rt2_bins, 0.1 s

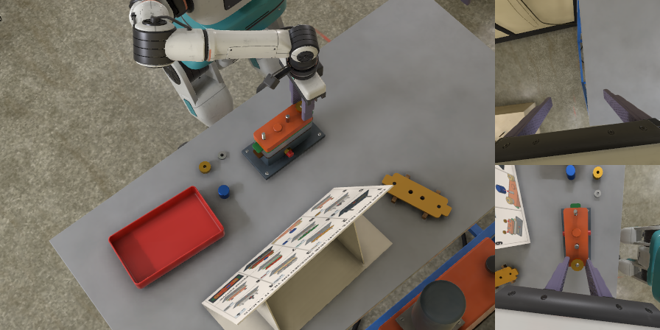R 438 -118 1041, 0 0 -100, -98 22 0, 41. L 493 453 1059, 0 0 -100, 0 -100 0, 128. Base. Camera 1082 -727 2562, -36 24 -90, 65 76 -6

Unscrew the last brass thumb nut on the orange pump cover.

0 128 128 128 128 128 123 174 128 128 128 128 128 128 0 128 128 128
